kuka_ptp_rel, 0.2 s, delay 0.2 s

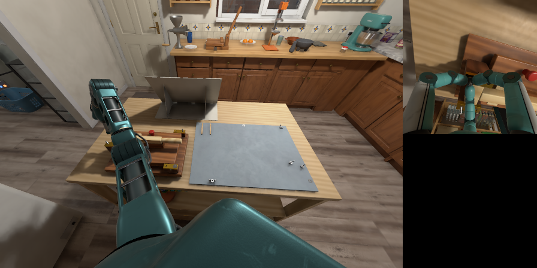R joints 24 68 54 24 -88 148, 671 -213 124, 0 0 -100, -97 -26 -1, 12, tips 0 -14 136, 13 7 136, -12 7 136. Torso joints 567. Base. Head -56 48. Camera 74 -65 600, 37 -55 -74, -83 -56 0

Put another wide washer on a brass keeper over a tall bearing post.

GRIP(8.1)
SET_thumb({thumb_x 0.0, thumb_y -1.7, thumb_z 1.7})
SET_index({index_x 3.0, index_y 3.0, index_z 3.0})
SET_middle({middle_x -2.7, middle_y 0.8, middle_z 2.2})
